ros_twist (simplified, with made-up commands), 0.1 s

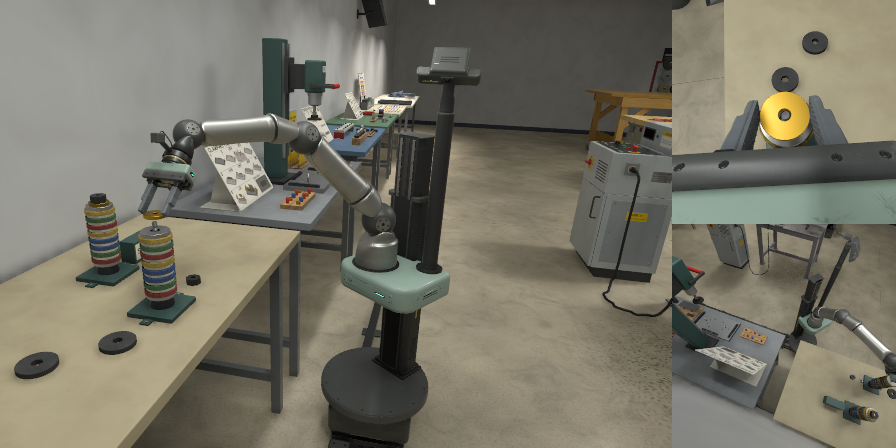R 773 -51 260, 62 39 -68, 54 -84 0, 50. Base. Camera 1170 996 601, -65 -69 -33, -74 67 3

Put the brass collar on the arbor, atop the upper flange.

twist: {linear: {x: 0.021, y: 0.016, z: -0.034}, angular: {x: 0.00, y: 0.00, z: 0.00}}
gripper: {position: 0.040}
cmd_vel: {linear: {x: 0.000, y: 0.000}, angular: {z: 0.00}}
